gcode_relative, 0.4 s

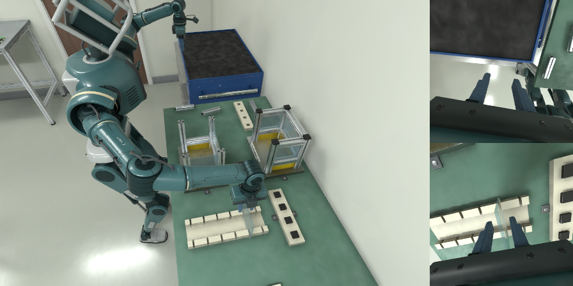R 526 -446 86, 0 0 -100, 99 11 0, 32. L 312 467 261, 1 2 -100, -2 -100 -2, 43. Base. Camera 382 -852 857, 6 69 -73, 100 -8 0

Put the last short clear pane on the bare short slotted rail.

T1 G91 G1 X0.2 Y-0.5 Z-0.1 A0.0 B0.0 C0.0 S0.0
